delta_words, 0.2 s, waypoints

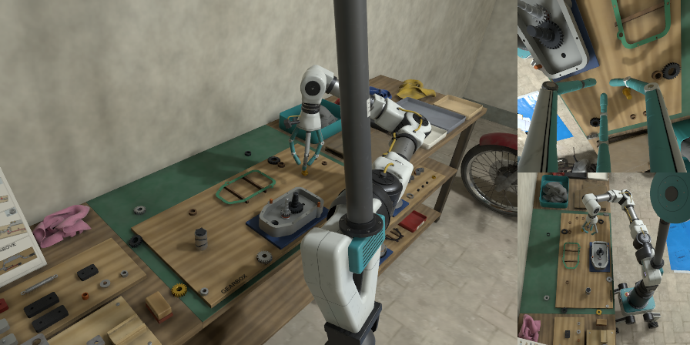R 182 749 1165, 0 100 -1, 9 1 100, 29, tips 0 -24 198, 17 10 199, -16 10 199. Base. Camera 872, 2 56 83, 100 -3 0

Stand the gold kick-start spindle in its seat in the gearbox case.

R right 13 down 7 away 47 tipaway 1 cw 7 close 1t500502501i500500501m499500501 B500500500
